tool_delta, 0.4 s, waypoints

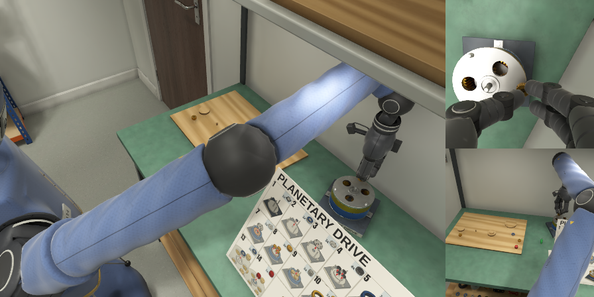R 388 729 613, 1 100 -1, 60 0 80, 2, tips 0 -5 173, 15 16 177, -15 24 178. Base. Camera 844, -1 71 71, 100 2 0

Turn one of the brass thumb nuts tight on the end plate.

R503497502500500590498t500515492i500476488m500501500 B500500500
